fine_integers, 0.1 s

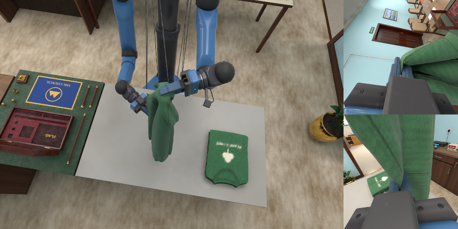R 618 29 438, 54 83 -14, 84 -54 6, 7. L 665 85 788, 43 -89 -11, -8 8 -99, 7. Base. Camera 997 134 1396, -39 -1 -92, -13 99 4
61777,2938,43796,-17344,-10159,-15597,690,66543,8454,78821,-5187,20919,-18896,704,0,0,0

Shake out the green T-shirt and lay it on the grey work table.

61097,960,44391,-17520,-10570,-16209,361,66360,8927,78358,-5731,20483,-18576,579,-6,14,2
